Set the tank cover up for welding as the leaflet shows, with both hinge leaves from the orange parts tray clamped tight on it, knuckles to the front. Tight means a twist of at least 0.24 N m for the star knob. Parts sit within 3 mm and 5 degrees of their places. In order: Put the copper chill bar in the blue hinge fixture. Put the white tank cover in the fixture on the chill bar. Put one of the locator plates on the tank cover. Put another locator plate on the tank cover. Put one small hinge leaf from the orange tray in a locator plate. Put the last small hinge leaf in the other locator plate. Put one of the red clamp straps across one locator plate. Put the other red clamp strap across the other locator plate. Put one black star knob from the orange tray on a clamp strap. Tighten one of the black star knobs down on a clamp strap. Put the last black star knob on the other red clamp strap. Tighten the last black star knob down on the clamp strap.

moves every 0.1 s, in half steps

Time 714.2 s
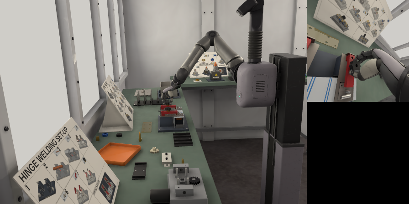C515 R517610663500600500421500562025t512521604i520558605m505558605r492536547e588518680

R502498496500596500500e442488430
R502498496500562500500
hold
hold
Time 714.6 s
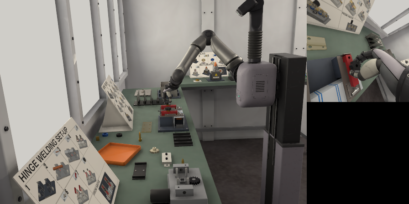C515 R517610663500600500447500585025t511521604i520558605m505558605r492536547e580517671

hold
hold
R501498498500522500500
R501498498500544500500
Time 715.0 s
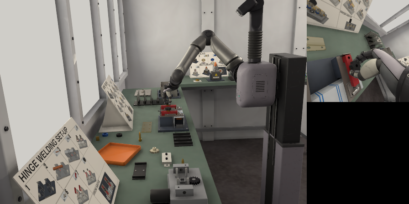C515 R517610663500600500453500588025t511521604i520558605m505558605r492536547e579517670

R501498498500556500500
R501498498500556500500e472512476
R503498499500552500500t509535485m499482492
R504498497500548500500
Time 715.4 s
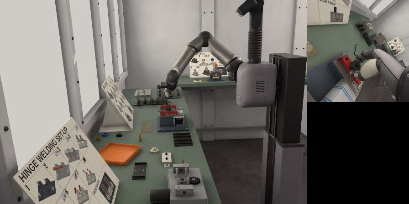C515 R517610663500600500484500599024t510521604i520557605m504558605r492536547e575518665

R504498497500544500500
R504498497500540500500t511535484
R504498497500534500500e483514493
R504498497500532500500
